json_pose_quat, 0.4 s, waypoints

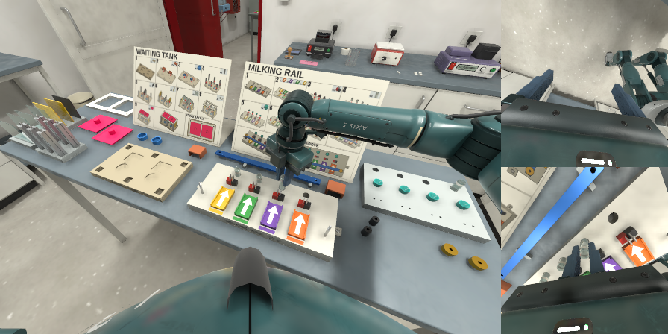R 463 -91 69, 0 0 -100, -79 -62 0, 16. L 217 471 206, 0 0 -100, -19 -98 0, 110. Base. Head 0 45. Camera 110 0 473, 70 0 -71, 0 -100 0
{"right": {"position": [0.463, -0.091, 0.069], "rotation": [0.000, -0.899, 0.437, 0.002], "gripper": 0.016}, "left": {"position": [0.217, 0.471, 0.206], "rotation": [0.001, -0.995, 0.096, 0.002], "gripper": 0.110}, "base": [0.000, 0.000, 0.000], "head": [-0.002, 0.791]}

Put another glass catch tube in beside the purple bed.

{"right": {"position": [0.463, -0.092, 0.053], "rotation": [0.000, -0.899, 0.437, 0.001], "gripper": 0.011}}
